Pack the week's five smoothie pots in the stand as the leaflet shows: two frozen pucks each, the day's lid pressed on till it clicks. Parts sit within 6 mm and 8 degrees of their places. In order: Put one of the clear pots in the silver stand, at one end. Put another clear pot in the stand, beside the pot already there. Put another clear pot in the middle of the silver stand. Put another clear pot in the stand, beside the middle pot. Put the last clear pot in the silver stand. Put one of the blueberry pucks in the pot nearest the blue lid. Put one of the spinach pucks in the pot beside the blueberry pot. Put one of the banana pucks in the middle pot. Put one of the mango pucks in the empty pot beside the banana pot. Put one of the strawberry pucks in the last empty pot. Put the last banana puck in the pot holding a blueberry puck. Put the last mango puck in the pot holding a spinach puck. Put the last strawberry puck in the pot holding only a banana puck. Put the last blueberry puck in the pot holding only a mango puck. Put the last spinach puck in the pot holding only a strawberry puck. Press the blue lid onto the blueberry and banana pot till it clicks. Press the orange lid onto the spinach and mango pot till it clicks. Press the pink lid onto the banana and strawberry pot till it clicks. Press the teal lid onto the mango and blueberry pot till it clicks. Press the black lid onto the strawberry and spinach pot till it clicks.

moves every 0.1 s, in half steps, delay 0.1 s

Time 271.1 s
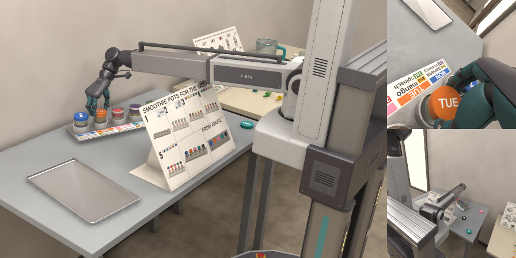C526 R418709708500600500442500419051t515513622i524579623m506579623r492528565l484531557e453656722

R500500503
hold
hold
hold
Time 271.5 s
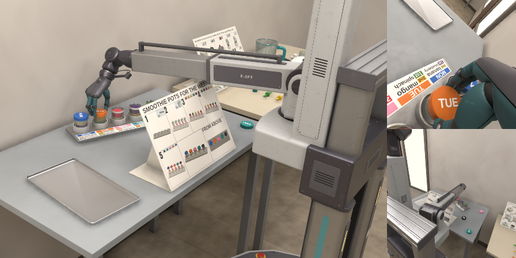C526 R418709708500600500442500419051t516513622i524579623m506579623r492528565l484531557e453656722

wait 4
R499502502
R500504503
Rt499522496
R500506503
R499508502
R499508502
R499510502
hold
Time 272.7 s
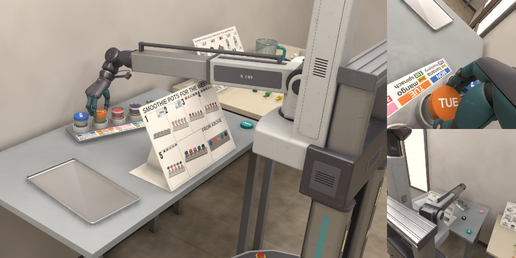C526 R418709708500600500442500419052t516513622i524579623m506579623r492528565l484531557e453657722

R499510504
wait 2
R497506503
R497502503
R499500504
